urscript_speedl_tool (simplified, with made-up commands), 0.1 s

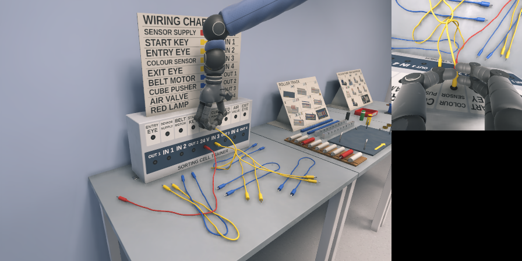R 59 317 862, -3 100 4, -75 0 -66, 0, tips 0 -12 159, 15 6 159, -15 11 161. Base. Camera 493, 0 36 93, 100 1 0

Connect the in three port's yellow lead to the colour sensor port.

speedl(in_tool([-0.003, 0.000, 0.009, 0.00, 0.00, 0.00]), a=5)
rq_move(255)
set_thumb([0.000, 0.010, -0.010])
set_index([0.000, -0.013, -0.011])
set_middle([0.000, -0.010, -0.009])
set_base([0.000, 0.000, 0.00])
